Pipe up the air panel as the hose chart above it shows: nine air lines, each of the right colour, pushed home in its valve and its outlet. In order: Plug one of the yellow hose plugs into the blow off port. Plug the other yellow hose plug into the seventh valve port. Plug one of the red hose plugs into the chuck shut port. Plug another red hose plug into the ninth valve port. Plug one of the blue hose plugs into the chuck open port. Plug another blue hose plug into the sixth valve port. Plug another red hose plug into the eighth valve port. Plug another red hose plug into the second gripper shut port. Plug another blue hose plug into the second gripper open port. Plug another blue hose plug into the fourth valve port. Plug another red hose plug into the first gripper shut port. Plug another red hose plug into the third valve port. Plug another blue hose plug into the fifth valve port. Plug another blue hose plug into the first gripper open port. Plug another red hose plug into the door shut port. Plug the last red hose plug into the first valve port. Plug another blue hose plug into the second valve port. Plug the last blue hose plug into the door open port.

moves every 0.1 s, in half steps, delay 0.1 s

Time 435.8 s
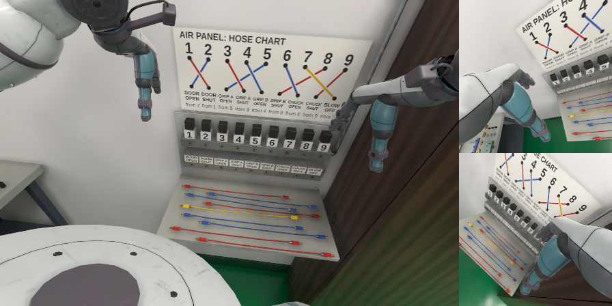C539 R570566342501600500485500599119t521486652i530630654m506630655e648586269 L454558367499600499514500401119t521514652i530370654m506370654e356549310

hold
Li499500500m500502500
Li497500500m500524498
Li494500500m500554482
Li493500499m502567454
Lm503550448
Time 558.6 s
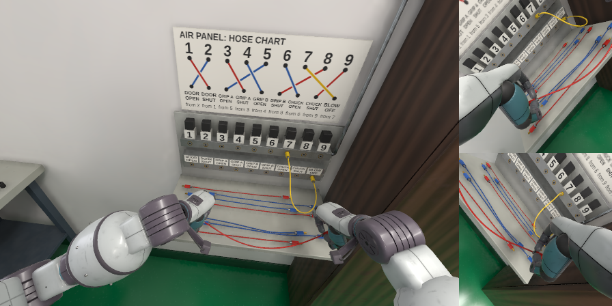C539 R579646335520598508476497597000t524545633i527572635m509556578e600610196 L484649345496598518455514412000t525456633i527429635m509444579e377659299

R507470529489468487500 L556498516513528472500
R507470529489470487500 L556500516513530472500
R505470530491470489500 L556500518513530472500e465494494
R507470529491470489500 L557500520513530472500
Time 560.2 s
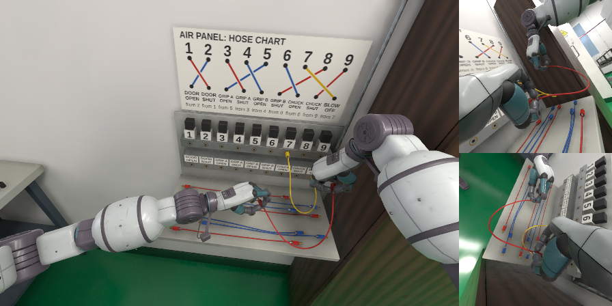C539 R586622359547588510417540539000t524545633i527572635m509556578e593587240 L535646359576562519441578479000t525455633i528429635m509444579e369642316

R507480531493480491500 L545504545508522481500e551416579
R506486536495486492500 L533502565507516489500e553426565
R506492538 L523502584503508494500t501493497i500508495e552436553
R504496538500498498500 L518500591500504498500t501494498i500507496
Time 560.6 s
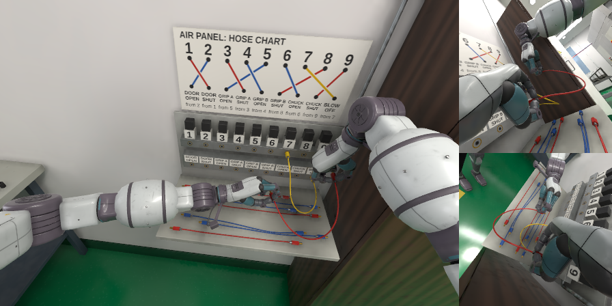C539 R588618365550585513415547523000t524545633i527572635m509556578e589581249 L545646368586550510451587493000t525455633i528429635m509444578e378626332

R504498534t501507497i501492496 L520502588t501493497i501508495
R503500526t501506497i501493496 L534504569t501492496i502509495
R502500516t501503499i501496498 L549508545t501491496
R503500506 L561510524498502502500
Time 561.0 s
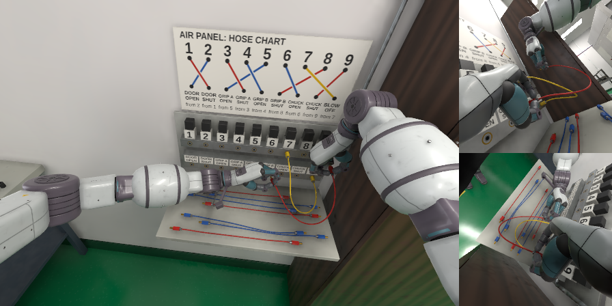C539 R588617372551585513415547522000t524545633i527572635m509556578e584579256 L550647386587549509452587494000t525456633i527429635m509444578e390616339

L566512513
L569512508
L569516507498500500500
L567512507498502500500
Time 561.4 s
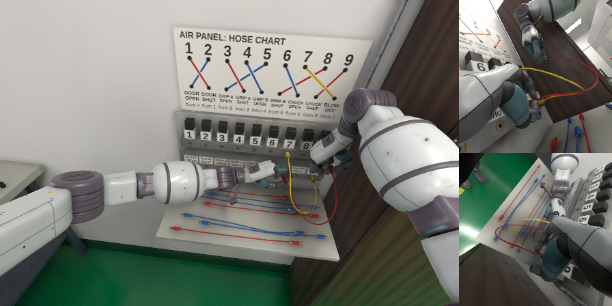C539 R589617373551585513415548522000t525545633i527572635m509556578e584579256 L563649389587549507451587494000t525455633i527429635m509444578e406615340

L561512507t501493497i501508496
L547510505t501492496i501509495
L530508503
Lt501493497i502508496
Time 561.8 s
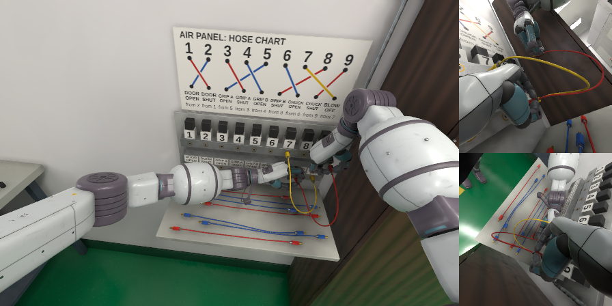C539 R589617373551585513415548522000t525545633i527572635m509556578e584579256 L575652391587549505451587494000t525456633i527429635m509444578e422614338

L502500502t500496498i501505497
Lt501497499i501504498
Lt500497499
hold
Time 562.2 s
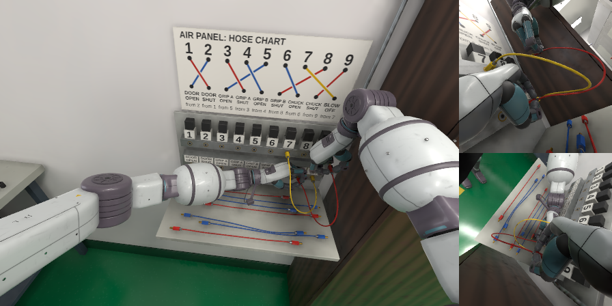C539 R588617373551585513415548522000t525545633i527572635m509556578e584579256 L577652391587549505451587493000t525456633i527429635m509444578e424614338

hold
hold
L500500498
hold
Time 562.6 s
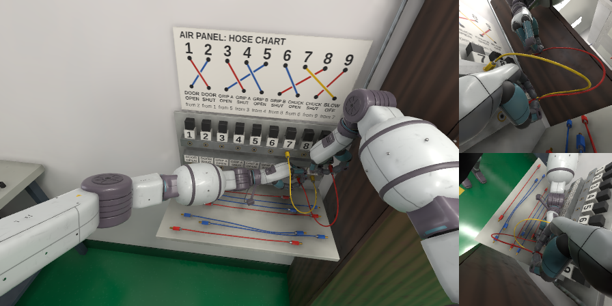C539 R589617373551585513415548522000t525545633i527572635m509556578e584579256 L577652391587549505451587493000t525456634i527429635m509444578e424615338

hold
hold
L498500504
L497500508
